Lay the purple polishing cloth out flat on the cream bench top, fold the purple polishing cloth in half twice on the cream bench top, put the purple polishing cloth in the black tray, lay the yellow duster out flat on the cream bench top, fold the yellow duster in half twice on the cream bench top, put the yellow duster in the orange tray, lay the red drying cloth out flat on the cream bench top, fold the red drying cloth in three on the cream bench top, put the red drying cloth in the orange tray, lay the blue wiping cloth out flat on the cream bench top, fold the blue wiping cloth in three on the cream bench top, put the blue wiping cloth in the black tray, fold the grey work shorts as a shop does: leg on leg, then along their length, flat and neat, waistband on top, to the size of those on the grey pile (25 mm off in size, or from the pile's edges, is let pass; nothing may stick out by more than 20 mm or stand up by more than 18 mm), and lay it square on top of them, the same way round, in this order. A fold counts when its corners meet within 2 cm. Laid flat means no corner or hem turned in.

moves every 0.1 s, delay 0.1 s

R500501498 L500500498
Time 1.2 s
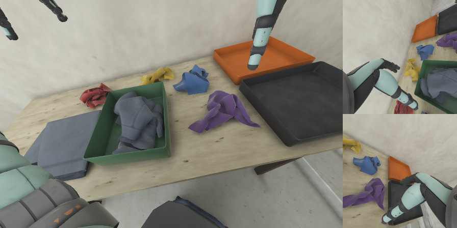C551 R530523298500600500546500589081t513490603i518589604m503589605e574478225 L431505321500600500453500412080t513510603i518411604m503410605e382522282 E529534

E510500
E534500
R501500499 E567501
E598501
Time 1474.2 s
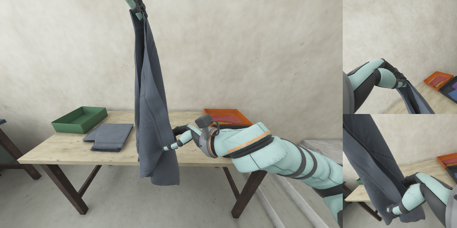C528 R498557314413548508515512598050t513507605i518570605m503571605e598567288 L483480330547580538487549414000t512467606i518457606m503457606e410512279 E500518

Rt500504500i500495500m500495500
Rt500504500i500495500m500495500
Rt500504500i500495500m500495500
Rt500504500i500495500m500495500
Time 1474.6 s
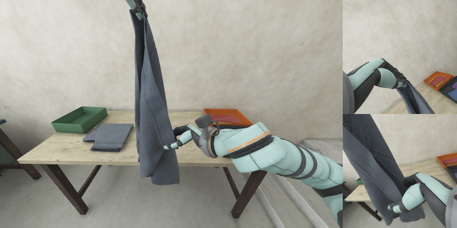C528 R498557314413548508515512598039t513512605i518563605m503564605e598567288 L483480330547580538487549414000t512467606i518457606m503457606e410512279 E500518

Rt500504500i500495500m500495500
Rt500505500i500495500m500495500
Rt500505500i500495500m500495500
Rt500505500i500495500m500495500
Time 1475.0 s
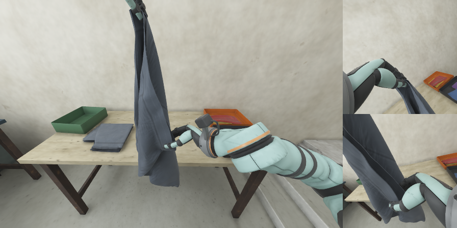C528 R498557314413548508515512598029t513516605i518557605m503559605e598567288 L483480330547580538487549414000t512467606i518457606m503457606e410512279 E500518

Rt500505500i500495500m500494500
Rt500505500i500495500m500494500
Rt500505500i500495500m500494500
Rt500505500i500495500m500494500
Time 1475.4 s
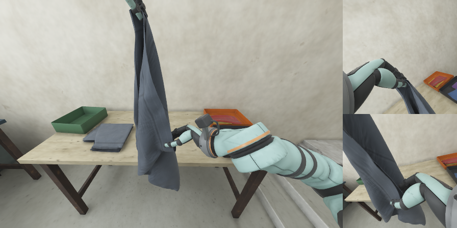C528 R498557314413548508515512598017t513522605i518551605m503552606e598567288 L483480330547580538487549414000t512467606i518457606m503457606e410512279 E500518

Rt500506500i500495500m500494500
Rt500506500i500495500m500494500
Rt500506500i500494500m500494500
Rt500506499i500494499m500494499
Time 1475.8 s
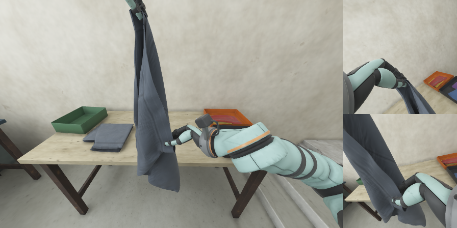C528 R498557314413548508515512598004t513529605i518545606m503545606e598567288 L483480330547580538487549414000t512467606i518457606m503457606e410512279 E500518

Rt500507499i500494498m500494499
Rt500508499m500496499
Rt500510497i499495498m500497498
Rt501517494i498490496m501494496
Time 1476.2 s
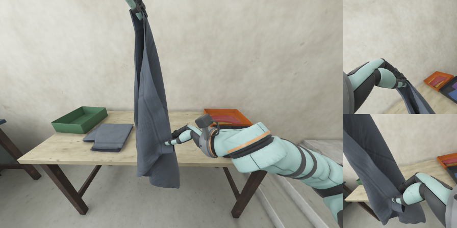C528 R498557314413548508515512598000t513530606i519542605m503541606e598567288 L483480330547580538487549414000t512467606i518457606m503457606e410512279 E500518

Rt502524490i497485493m501491495
hold
hold
hold
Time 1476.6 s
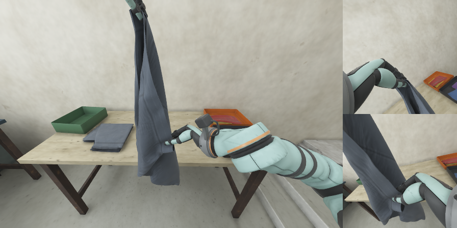C528 R498557314413548508515512598000t513532605i519541605m502539605e598567288 L483480330547580538487549414000t512467606i518457606m503457606e410512279 E500518

hold
hold
hold
hold
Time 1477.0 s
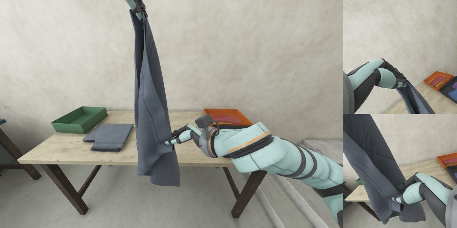C528 R498557314413548508515512598000t513532605i519541605m502538605e598567288 L483480330547580538487549414000t512467606i518457606m503457606e410512279 E500518

R505499500502500497500 L498504499
R510498501504499495500 L495509499500499500500
R516497503506499493500e511495493 L492513498499498500500
R520496504507499491500 L490516498499497500500
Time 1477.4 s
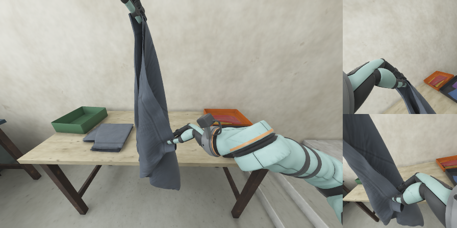C528 R500556314415551508515509599000t513532605i519541605m502538605e600566287 L482482331547580539487549414000t512467606i518457606m503457606e408513279 E500518

R522495504508499490500 L490518498499497501500
R523495504508499490500 L490519498498498501500
R524496504508499489500 L489519498498498500500
R524495504507499489500 L489518499498497500500
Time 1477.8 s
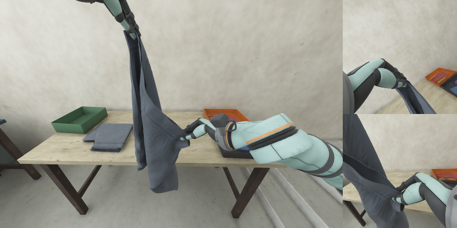C528 R510554317423562514513495599000t513532605i519541605m502538605e607563283 L478490331545581539490548413000t512467606i518457606m503457606e402517277 E500518

R521493504506499489500 L489518499499497501500
R519491504506500489500 L489519499499498501500
R516489505506501489500 L488519499498498501500
R513487506505501488500 L488518499498498501500
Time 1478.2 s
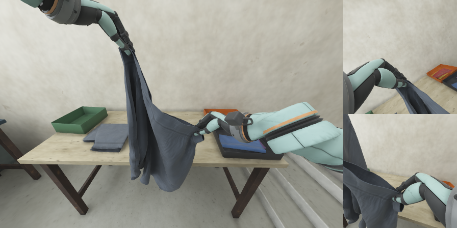C528 R520551319434572520510483598000t513532605i519541605m502538605e613557278 L473498331543581539494546411000t512467606i518457606m503457606e396521275 E500518

R512486506504502488500 L488518498498498502500
R512486506504502488500 L489518498498498502500
R512487506505501488500 L489518498499498501500
R512487506505501488500 L488518498499498501500
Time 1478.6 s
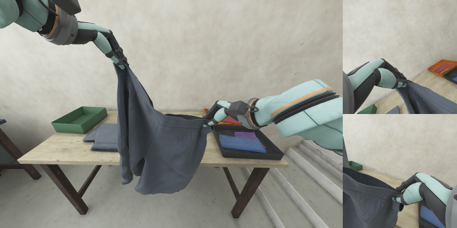C528 R526546323449582526509474596000t513532605i519541605m502538605e613549277 L468507331540583538496544410000t512467606i518457606m503457606e391524272 E500518

R512486506505502488500 L489518498498498502500
R512485506505502488500e496489502 L491519498498497502500
R510483505504501488500 L494521499499497502500
R507480505504501488500 L496521499500498502500
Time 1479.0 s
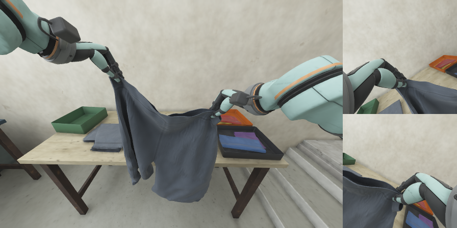C528 R532540327465588533505466594000t513532605i519541605m502538605e612544277 L463515331537585538498542409000t512467606i518457606m503457606e387527269 E500518

R506480506504501488500 L496521498500498501500
R505481506504501488500t502522491 L496521498500497501500
R504485504504500490500 L497517498
R504489503503500493500 L498512498500499501500
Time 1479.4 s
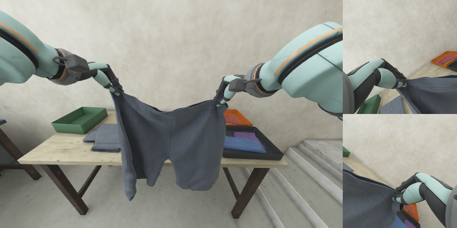C528 R536531330482591539499461592000t513532605i519541605m502538605e608537279 L461525331533586540501542409000t512467606i518457606m503457606e384531267 E500518

R503494501 L499506499500499501500
R501498499501500499500
hold
hold
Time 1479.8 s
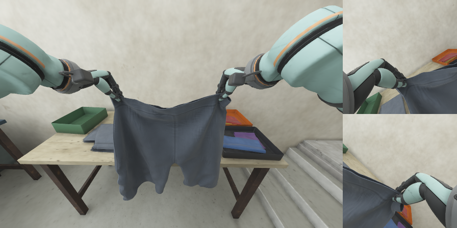C528 R537528331488590541496458591000t513532605i519541605m502538605e607535280 L460528331532586540502542409000t512467606i518457606m503457606e383532266 E500518

L500500498
hold
Ri497486494
hold
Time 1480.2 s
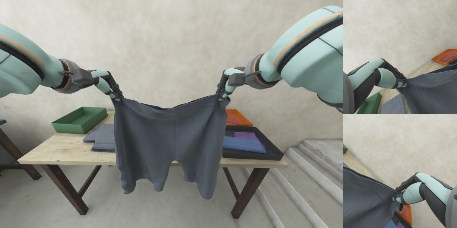C528 R537528331488590541496458591000t513532605i519541605m502538605e607535280 L460528331532586540501542409000t512467606i518457606m503457606e383532266 E500518

hold
hold
Rt503523490i499486493
hold
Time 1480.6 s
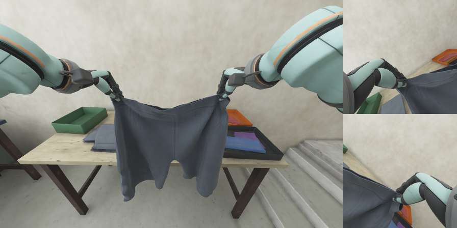C528 R537528331488590541496458591000t512532605i517541605m502538605e607535280 L460528331532586540501542409000t512467606i518457606m503457606e383532266 E500518

hold
hold
hold
hold
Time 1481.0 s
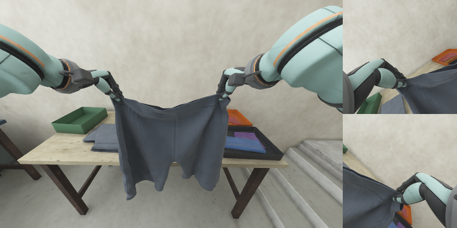C528 R537528331488590541496458591000t512532605i517542605m502538605e607535280 L460528331532586540501542409000t512467606i518457606m503457606e383532266 E500518

hold
hold
hold
hold
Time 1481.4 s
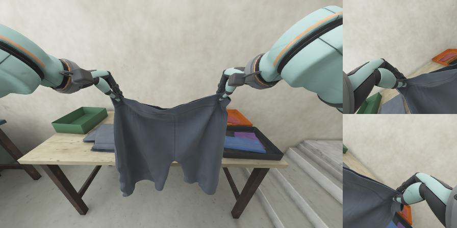C528 R537528331488590541496458591000t512532605i517542605m502538605e607535280 L460528331532586540501542409000t512467606i518457606m503457606e383532266 E500518

hold
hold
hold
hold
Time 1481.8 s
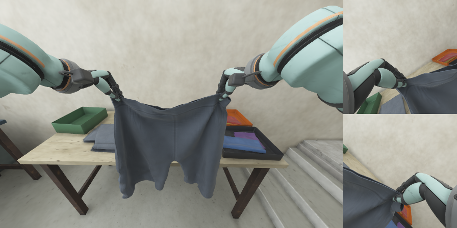C528 R537528331488590541496458591000t512532605i517542605m502538605e607535280 L460528331532586540501542409000t512467606i518457606m503457606e383532266 E500518

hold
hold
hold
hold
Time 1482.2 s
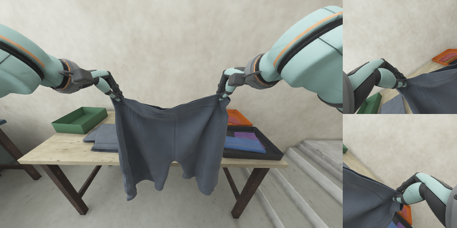C528 R537528331488590541496458591000t512532605i517542605m502538605e607535280 L460528331532586540501542409000t512467606i518457606m503457606e383532266 E500518

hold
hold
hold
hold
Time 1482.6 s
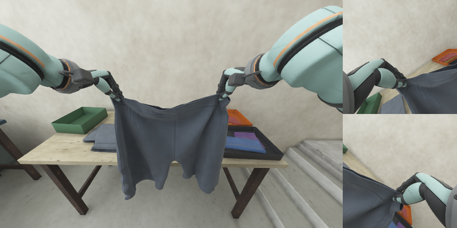C528 R537528331488590541496458591000t512532605i517542605m502538605e607535280 L460528331532586540501542409000t512467606i518457606m503457606e383532266 E500518

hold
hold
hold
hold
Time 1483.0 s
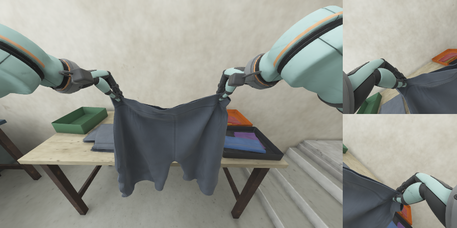C528 R537528331488590541496458591000t512532605i517542605m502538605e607535280 L460528331532586540501542409000t512467606i518457606m503457606e383532266 E500518

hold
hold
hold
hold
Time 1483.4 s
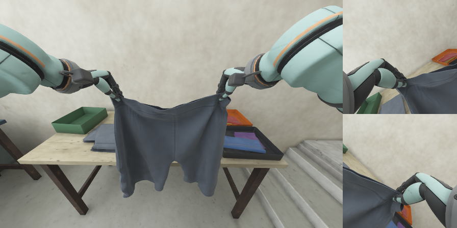C528 R537528331488590541496458591000t512532605i517542605m502538605e607535280 L460528331532586540501542409000t512467606i518457606m503457606e383532266 E500518

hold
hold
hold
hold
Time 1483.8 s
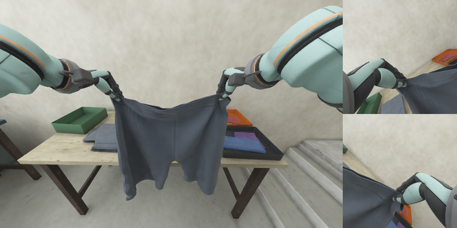C528 R537528331488590541496458591000t512532605i517542605m502538605e607535280 L460528331532586540501542409000t512467606i518457606m503457606e383532266 E500518

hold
R503501498 L498500499500499501500
R506501498500501499500 L497499499500499503500
R507500497 L497499498500499503500
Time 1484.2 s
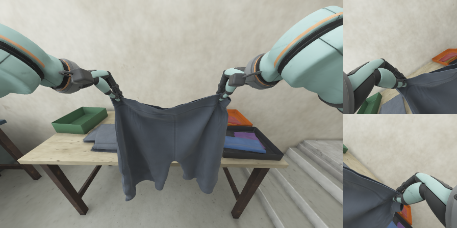C528 R537528331488590541496458591000t512532605i517542605m502538605e607535279 L460528331531586540502542409000t512467606i518457606m503457606e383531266 E500518

R507500497501500499500 L496499498500499503500
R507501498501500499500 L496499498500499503500
R506501498500501499500 L497500499500499503500
R504500498500501499500 L498500499
